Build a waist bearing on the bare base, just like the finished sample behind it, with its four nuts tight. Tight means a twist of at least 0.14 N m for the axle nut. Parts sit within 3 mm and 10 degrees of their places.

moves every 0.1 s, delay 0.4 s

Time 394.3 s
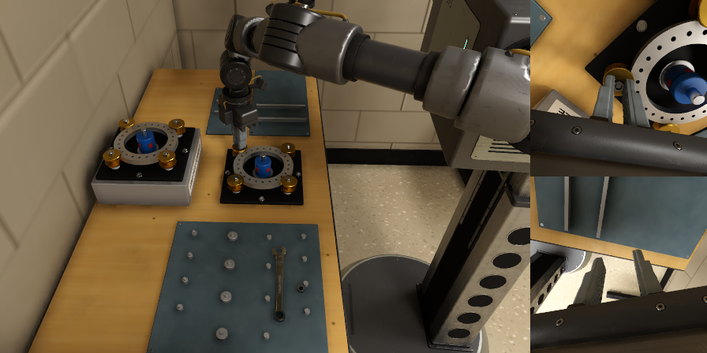C543 R530646532500600499459500591035e568558575 L489673463500600500538500408012e517578413

L499499500500556501500e500501500
Re500498500 L499499500500556501500e500499500
L499499500500556500500e500499500
L499499501500557500500e500499500
Re500499500 L499499501500556500500e500499500
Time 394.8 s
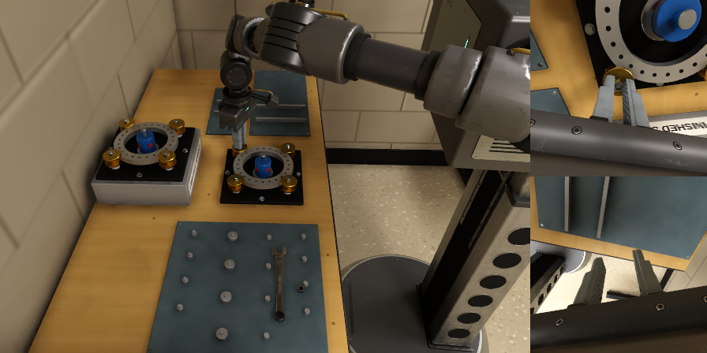C543 R530647532500600499459500591035e568559575 L489673463500600500443500418012e517578413

L500499501500556500500e500499501
L500499501500556500500e500499500
Re499500500 L500499501500557500500e500500500
L500499501500553500500
L500499501500534500500
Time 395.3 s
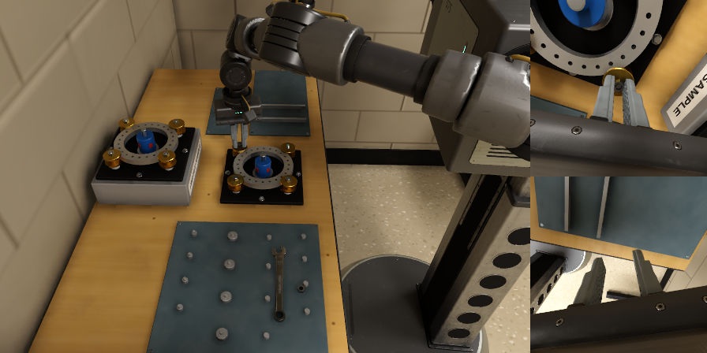C543 R530646532500600499459500591035e569559575 L489673463500600500400500504012e517578413

hold
hold
hold
L500499501501500500514
L500499501501500500509
